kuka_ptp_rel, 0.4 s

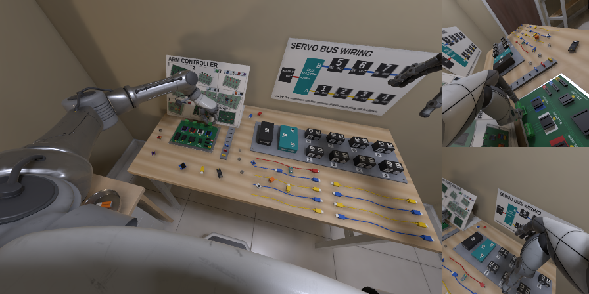R joints 55 94 -44 98 -71 57 -166, 584 -366 389, -5 29 -95, 99 17 0, 104, tips 9 -10 133, 25 112 135, 6 113 135, -11 113 131. L joints 53 49 -56 81 104 -62 -59, 670 212 57, 0 -3 -100, -4 100 -3, 6, tips 16 -34 134, 17 -65 135, 7 -49 68, -12 -46 60. Torso joints 761. Base. Head 14 54. Camera 126 17 649, 56 14 -82, 25 -97 0

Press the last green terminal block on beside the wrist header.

L: PTP_REL {A1 -0.11, A2 -0.12, A3 0.02, A4 -0.27, A5 -0.02, A6 0.00, A7 -0.25}
L: GRIP(0.0)
L: SET_thumb({thumb_x -1.0, thumb_y 0.0, thumb_z 0.0})
